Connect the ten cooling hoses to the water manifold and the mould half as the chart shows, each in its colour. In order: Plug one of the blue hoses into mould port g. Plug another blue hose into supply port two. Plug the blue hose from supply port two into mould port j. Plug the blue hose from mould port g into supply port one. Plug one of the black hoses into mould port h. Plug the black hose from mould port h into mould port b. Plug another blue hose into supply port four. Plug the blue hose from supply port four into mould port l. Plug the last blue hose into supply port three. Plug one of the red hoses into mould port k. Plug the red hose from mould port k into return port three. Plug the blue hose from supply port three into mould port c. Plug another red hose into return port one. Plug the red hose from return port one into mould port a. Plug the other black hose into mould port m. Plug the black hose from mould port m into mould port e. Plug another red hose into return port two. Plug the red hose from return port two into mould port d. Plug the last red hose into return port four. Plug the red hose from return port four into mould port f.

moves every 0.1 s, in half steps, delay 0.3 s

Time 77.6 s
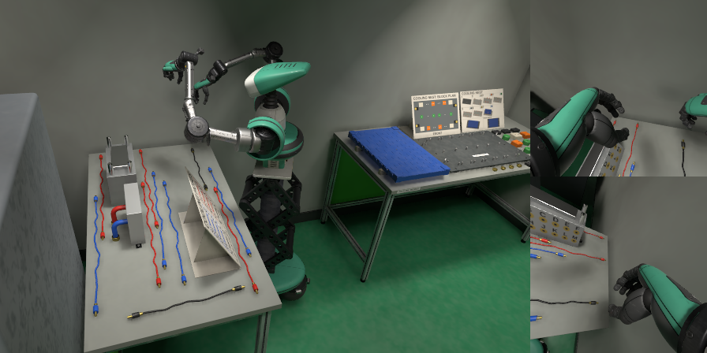C534 R434723755500600500401500516028t515525624i521568625m504568626r488569622l472571609e530664797 L407681718494594535580525446029t515475625i524431625m506432625r490460566l478460559e442698624

hold
hold
hold
hold
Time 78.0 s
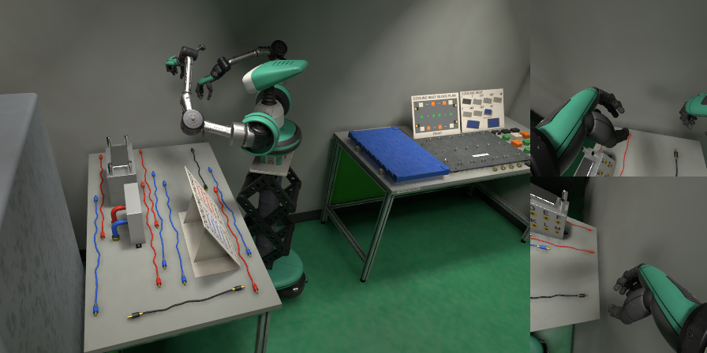C534 R436723764500600500402500521028t515525624i521568625m504568626r488569622l472571609e534664802 L408681728496594535578525442029t515475625i524431625m506432625r490460566l478460559e438698633

hold
hold
hold
hold
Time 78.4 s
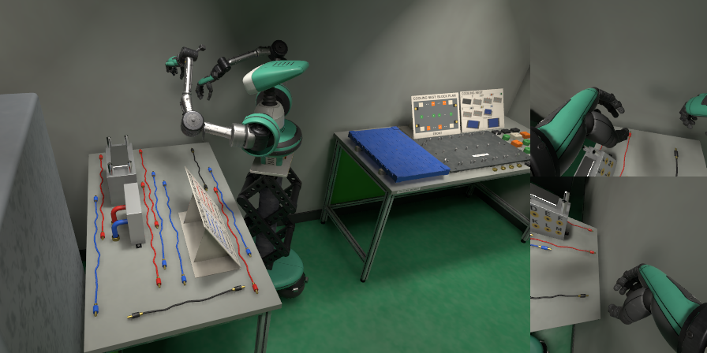C534 R436723763500600500402500521028t515525624i521568625m504568626r488569622l472571609e534664802 L408681727496593535578525443029t515475625i524431625m506432625r490460566l478460559e438698633

hold
hold
E507503
E529513
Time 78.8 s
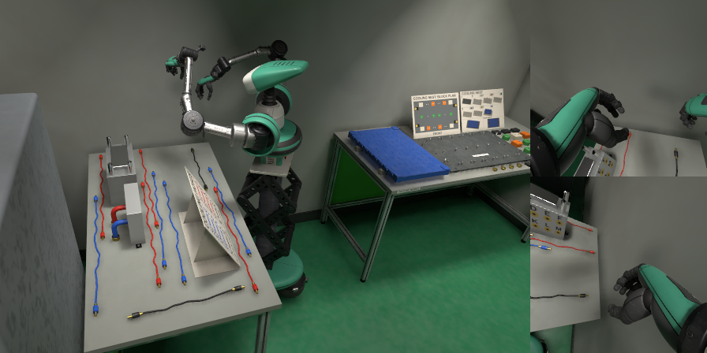C534 R436723762500600501402500521028t515525624i521568625m504568626r488569622l472571609e534664802 L408680726496593535578525443029t515475625i524431625m506432625r490460566l478460559e438698633

E562528
E595543
E616553
E619554
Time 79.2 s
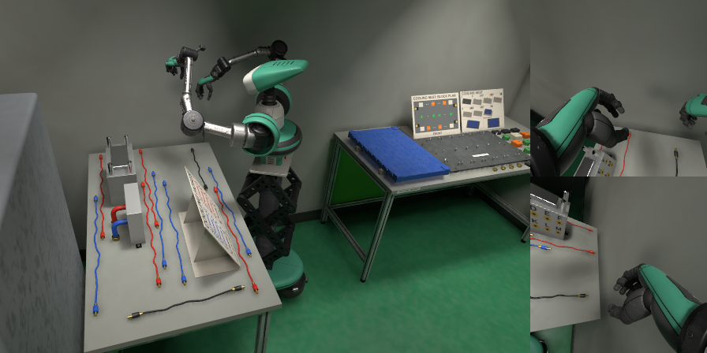C534 R436723763500600500402500521028t515525624i521568625m504568626r488569622l472571609e534664802 L408681727496593535578525443029t515475625i524431625m506432625r490460566l478460559e438698633

E602546
E569531
hold
hold
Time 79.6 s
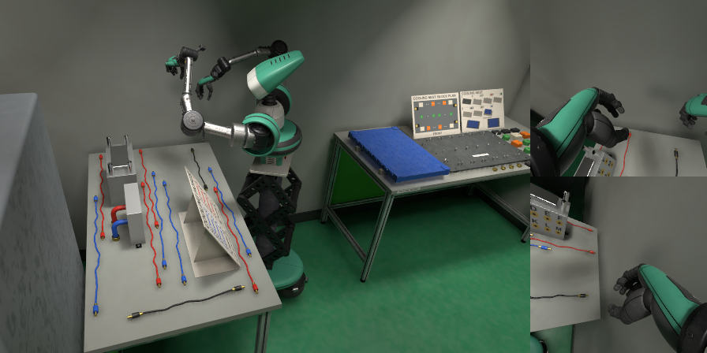C534 R436723763500600500402500521028t515525624i521568625m504568626r488569622l472571609e534664802 L408680727496593535578525443029t515475625i524431625m506432625r490460566l478460559e438698633

hold
hold
hold
hold
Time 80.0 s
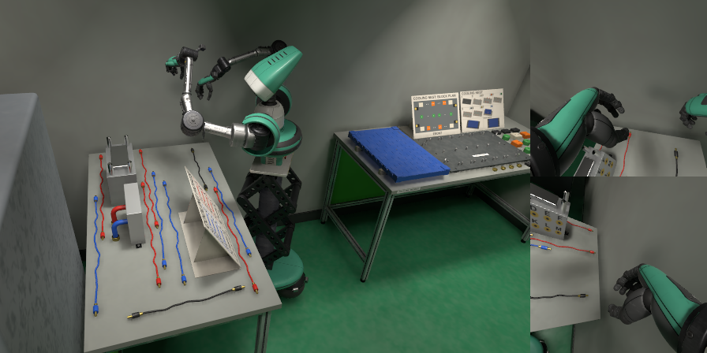C534 R436723763500600500402500521028t515525624i521568625m504568626r488569622l472571609e534664802 L408680727496593535578525443029t515475625i524431625m506432625r490460566l478460559e438698633

hold
L498498499499500502500
L492498499500500506500
L481494500500498515500
L468492500498498525500
L457486497497498535500
L447480494496496545500e504494482
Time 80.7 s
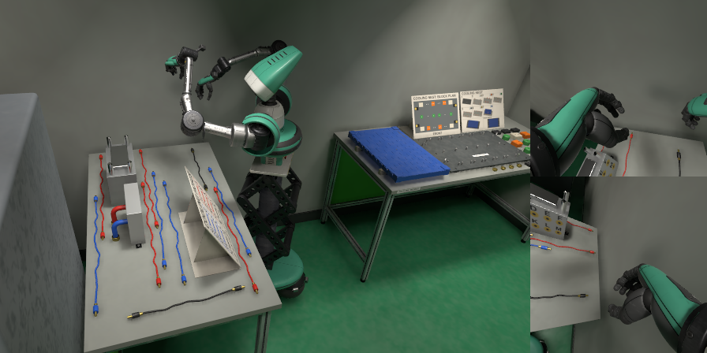C534 R436723763500600500402500521028t515525624i521568625m504568626r488569622l472571609e534664802 L406680727491593535577529443029t515475625i524431625m506432625r490460566l478460559e438698632

L442472492493496554500e505492477
L438466489490498564500
L437458486483498572500
L440452485476498581500e505496477
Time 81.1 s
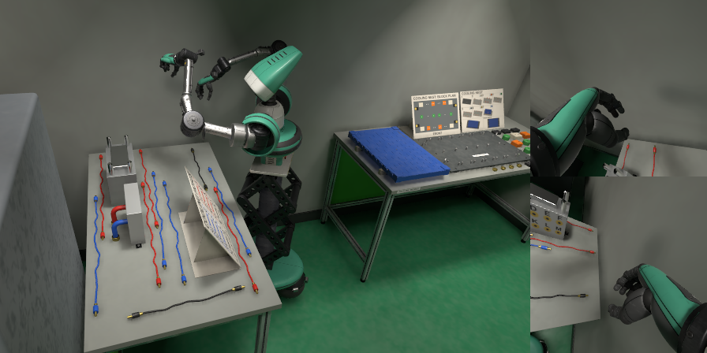C534 R436723763500600500402500521028t515525624i521568625m504568626r488569622l472571609e534664802 L394676726463587532566549443029t515475625i524431625m506432625r490460566l478460559e439697630

L448446486470500589500e507496471
L461442485461502595500e509498465
L475444488453502601500e509500465
L491454495441500605500e512496464
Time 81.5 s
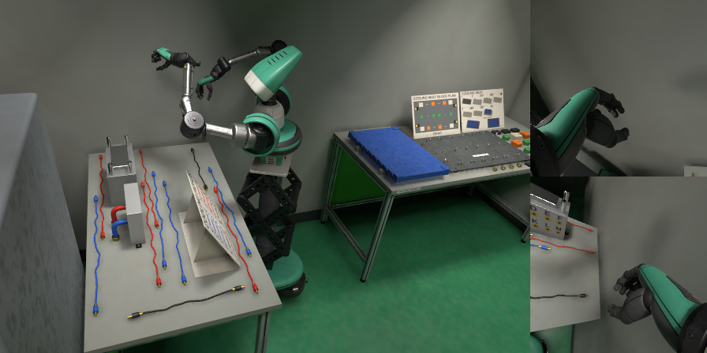C534 R436723763500600500402500521028t515525624i521568625m504568626r488569622l472571609e534664801 L380665723421558520532568434029t515475625i524431625m506432625r490460566l478460559e440696625

L501474503427498609500e511496466
L513496512416496612500e513494466
L524520518410496612500e516492463
L530550524404496610500
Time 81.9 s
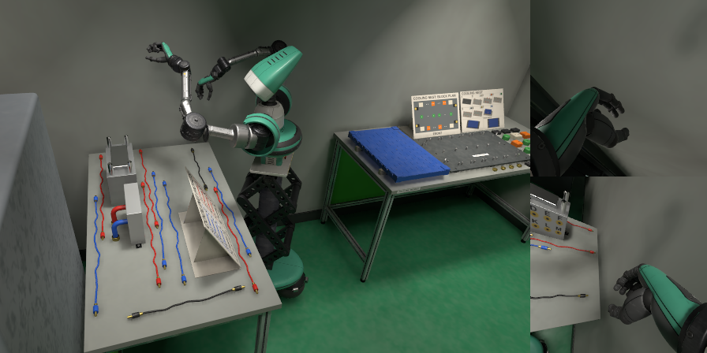C534 R436723763500600500402500521028t515525624i521568625m504568626r488569622l472571609e534664802 L376654721401494510488541410029t515475625i524431625m506432625r490460566l478460559e442695618

L534574524401498607500
L535606522398502604500
L534634511394508601500
L528660496394512594500
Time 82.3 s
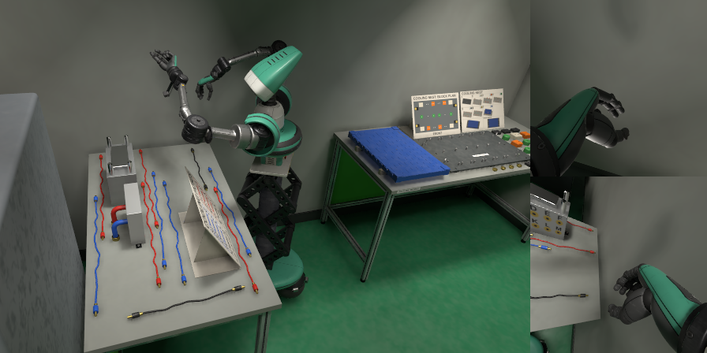C534 R436723763500600500402500521028t515525624i521568625m504568626r488569622l472571609e534664802 L384660727431436534487464408029t515475625i524431625m506432625r490460566l478460559e445694611

L522676478394516588500e521494467
L514688456395520580500
L508692435395524572500
L504686415400526563500
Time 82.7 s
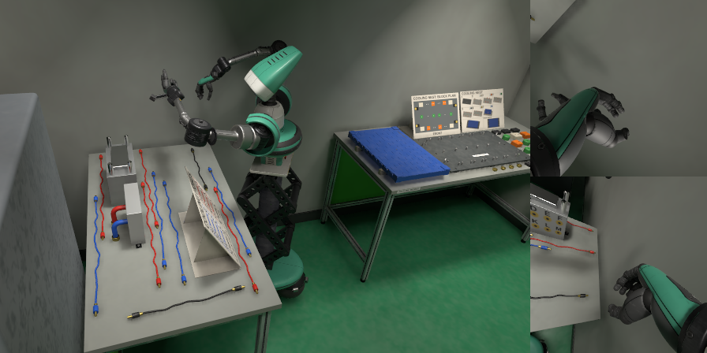C534 R436723763500600500402500521028t515525624i521568625m504568626r488569622l472571609e534664802 L393698727486457589534413463029t515475625i524431625m506432625r490460566l478460559e449694603

L502674400405528556500
L500658387410528547500
L500642380414528538500
L500622380421526530500
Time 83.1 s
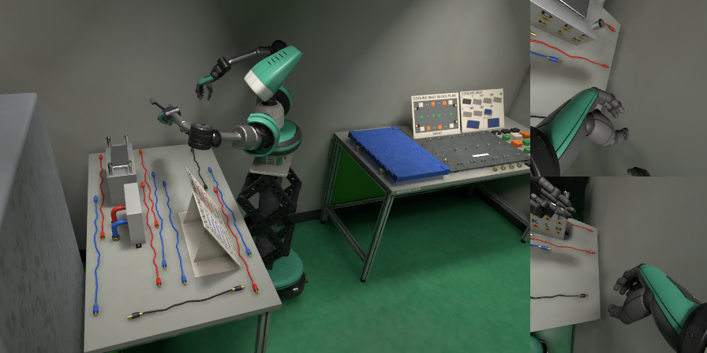C534 R436723763500600500402500521028t515525624i521568625m504568626r488569622l472571609e534664802 L394734712508515598566425506029t515475625i524431625m506432625r490460566l478460559e453694597

L498600386429524524500
L500580395438522518500
L501564406447520515500
L502548421457516511500
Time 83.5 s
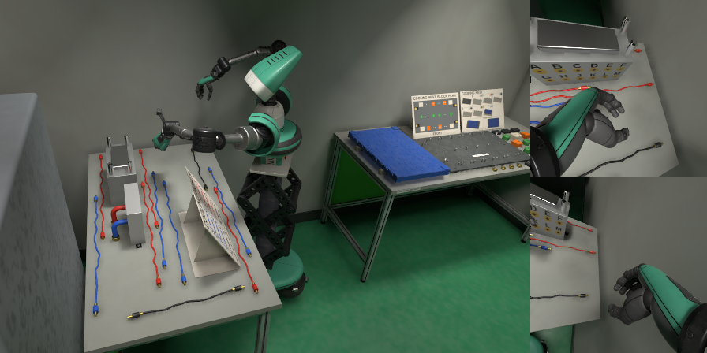C534 R436723763500600500402500521028t515525624i521568625m504568626r488569622l472571609e534664802 L394762686515567572584453526029t515475625i524431625m506432625r490460566l478460559e457695592

L500534439466512508500
L501522458475508505500
L502512475485504501500
L501504490
